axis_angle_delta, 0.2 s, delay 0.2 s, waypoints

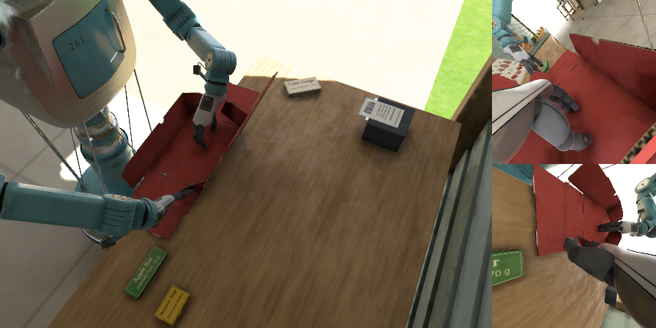R 545 -263 839, 62 7 -78, -39 89 -22, 47, tips 62 86 75, 27 143 97, 4 153 103. L 430 41 798, 7 -1 -100, -2 100 -1, 50, tips 15 -15 124, 21 -78 125, 4 -81 125. Base. Camera 857 -576 1689, -26 52 -81, 90 43 0

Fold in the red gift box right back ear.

right position: -2.5 2.4 1.2; rotation: 0.57 0.57 0.59 0.7; gripper: 5.0; thumb: 0.0 0.0 0.0; index: 0.0 0.0 0.0; middle: 0.1 0.5 -0.6
left position: -0.1 0.1 -0.5; rotation: 0.09 0.99 0.08 0.2; gripper: 5.6; thumb: 0.0 0.3 0.0; index: 0.0 -0.4 0.0; middle: 0.0 -0.2 0.0
base: 0.0 0.0 0.0
